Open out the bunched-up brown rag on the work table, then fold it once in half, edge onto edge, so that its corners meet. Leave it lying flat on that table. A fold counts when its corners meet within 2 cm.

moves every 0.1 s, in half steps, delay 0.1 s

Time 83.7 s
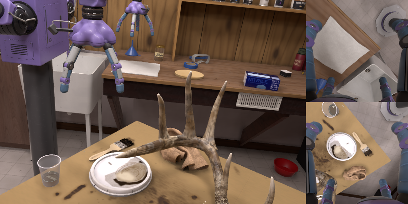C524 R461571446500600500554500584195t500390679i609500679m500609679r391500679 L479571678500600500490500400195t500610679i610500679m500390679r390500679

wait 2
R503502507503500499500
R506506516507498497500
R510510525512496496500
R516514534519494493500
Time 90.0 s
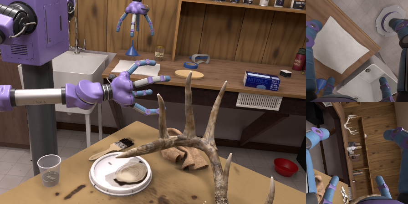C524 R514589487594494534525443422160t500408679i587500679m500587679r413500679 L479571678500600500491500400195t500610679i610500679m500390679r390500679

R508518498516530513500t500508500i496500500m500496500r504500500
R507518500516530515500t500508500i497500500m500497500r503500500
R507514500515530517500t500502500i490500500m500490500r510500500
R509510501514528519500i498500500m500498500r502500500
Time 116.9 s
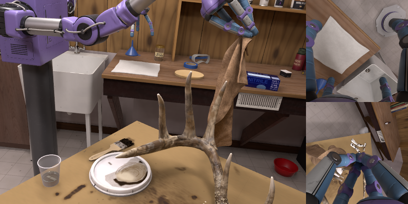C524 R574527449570567476498469405001t500487679i508495681m517508682r503508677 L479571678500600500491500400195t500610679i610500679m500390679r390500679

hold
hold
hold
hold
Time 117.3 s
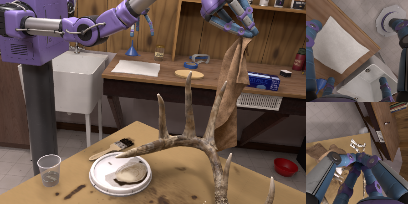C524 R574527449571567476498469405001t500487679i508495681m517508682r503508677 L480571678500600500491500400195t500610679i610500679m500390679r390500679

hold
hold
hold
hold
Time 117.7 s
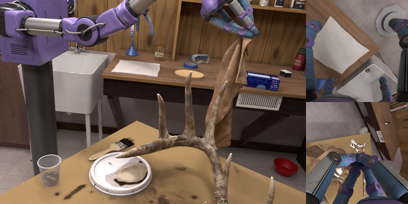C524 R574527450571567476498469405001t500487679i508495681m517508682r503508677 L479571678500600500491500400195t500610679i610500679m500390679r390500679

hold
hold
hold
hold
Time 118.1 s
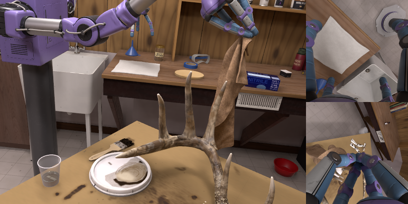C524 R574527450571567476498469405001t500487679i508495681m517508682r503508677 L479571678500600500491500400195t500610679i610500679m500390679r390500679

hold
hold
hold
hold
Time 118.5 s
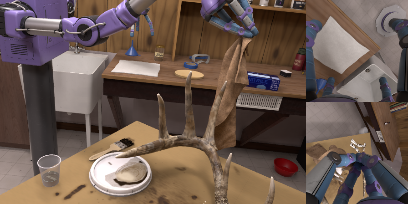C524 R574527450571567476498469405001t500487679i508495681m517508682r503508677 L479571678500600500491500400195t500610679i610500679m500390679r390500679

hold
hold
hold
hold
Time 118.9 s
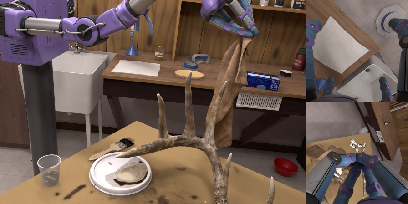C524 R574527450571567476498469405001t500487679i508495681m517508682r503508677 L479571678500600500491500400195t500610679i610500679m500390679r390500679

hold
hold
hold
hold
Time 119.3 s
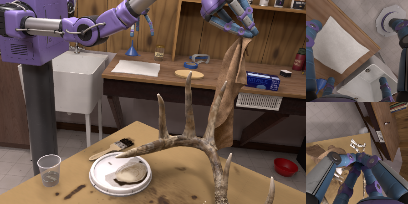C524 R574527450571567476498469405001t500487679i508495681m517508682r503508677 L479571678500600500491500400195t500610679i610500679m500390679r390500679

hold
hold
hold
hold
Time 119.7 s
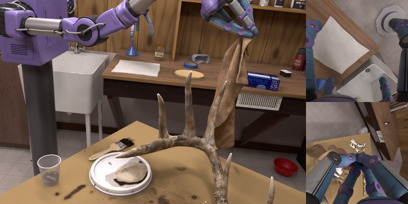C524 R574527450571567476498469405001t500487679i508495681m517508682r503508677 L479571678500600500491500400195t500610679i610500679m500390679r390500679

hold
hold
hold
hold
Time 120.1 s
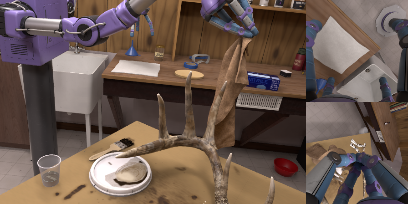C524 R574527450571567476498469405001t500487679i508495681m517508682r503508677 L479571678500600500491500400195t500610679i610500679m500390679r390500679

hold
hold
hold
hold
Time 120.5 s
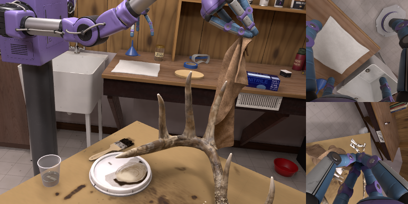C524 R574527450571567476498469405001t500487679i508495681m517508682r503508677 L479571678500600500491500400195t500610679i610500679m500390679r390500679

hold
hold
hold
hold
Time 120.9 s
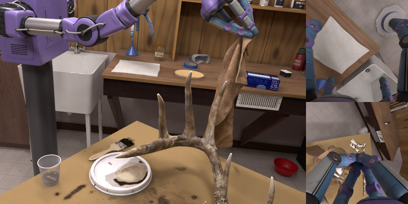C524 R574527450571567476498469405001t500487679i508495681m517508682r503508677 L479571678500600500491500400195t500610679i610500679m500390679r390500679

hold
hold
hold
hold
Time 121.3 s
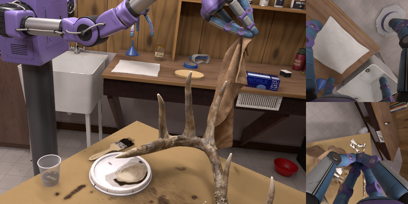C524 R574527450571567476498469405001t500487679i508495681m517508682r503508677 L479571678500600500491500400195t500610679i610500679m500390679r390500679

hold
hold
hold
hold
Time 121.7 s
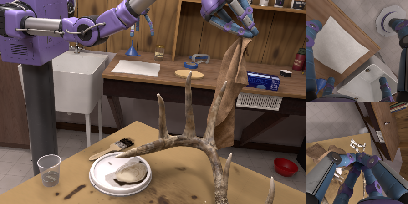C524 R574527450571567476498469405001t500487679i508495681m517508682r503508677 L479571678500600500491500400195t500610679i610500679m500390679r390500679

hold
hold
hold
hold
